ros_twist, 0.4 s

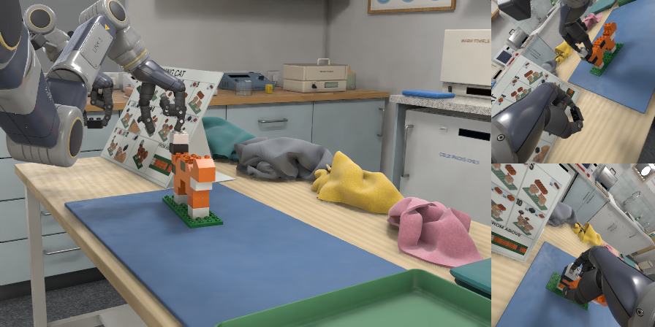R 469 215 166, 1 1 -100, 99 -12 1, 24, tips 15 20 124, 15 74 125, 6 44 74, -10 40 66, -21 39 60. L 377 390 161, 1 -1 -100, -87 50 -1, 16, tips 15 -25 125, 15 -67 126, 7 -45 62, -10 -43 56, -22 -42 51. Base. Camera 44 -829 338, 50 84 -22, 86 -51 2

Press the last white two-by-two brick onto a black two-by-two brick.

right_twist: {linear: {x: 0.001, y: 0.000, z: -0.008}, angular: {x: 0.00, y: 0.00, z: 0.00}}
right_gripper: {position: 0.025}
right_thumb: {thumb_x: 0.000, thumb_y: 0.000, thumb_z: 0.000}
right_index: {index_x: 0.000, index_y: 0.000, index_z: 0.000}
right_middle: {middle_x: 0.000, middle_y: 0.000, middle_z: 0.000}
right_ring: {ring_x: 0.000, ring_y: 0.000, ring_z: 0.000}
right_little: {little_x: 0.000, little_y: 0.000, little_z: 0.000}
left_twist: {linear: {x: 0.000, y: 0.000, z: 0.000}, angular: {x: 0.00, y: 0.00, z: 0.00}}
left_gripper: {position: 0.001}
left_thumb: {thumb_x: 0.000, thumb_y: 0.000, thumb_z: 0.000}
left_index: {index_x: 0.000, index_y: 0.000, index_z: 0.000}
left_middle: {middle_x: 0.000, middle_y: 0.000, middle_z: 0.000}
left_ring: {ring_x: 0.000, ring_y: 0.000, ring_z: 0.000}
left_little: {little_x: 0.000, little_y: 0.000, little_z: 0.000}
cmd_vel: {linear: {x: 0.000, y: 0.000}, angular: {z: 0.000}}
